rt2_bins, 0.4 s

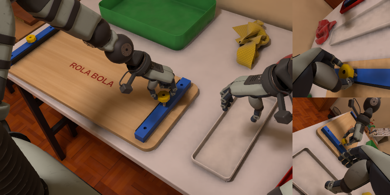R 488 -121 923, 0 0 -100, -2 100 0, 53, tips 12 6 104, 18 72 105, 3 72 105, -10 72 102. L 489 97 844, 0 0 -100, -71 71 0, 17, tips 12 -20 104, 12 -60 105, 5 -38 53, -9 -36 47. Base. Camera 39 -258 1485, 49 45 -75, 61 -79 -8

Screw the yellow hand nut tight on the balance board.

0 128 128 128 128 128 128 88 128 128 128 128 128 128 128 128 128 128 128 128 128 127 127 126 127 130 249 128 128 128 128 128 128 128 128 128 128 128 128 128 128 128
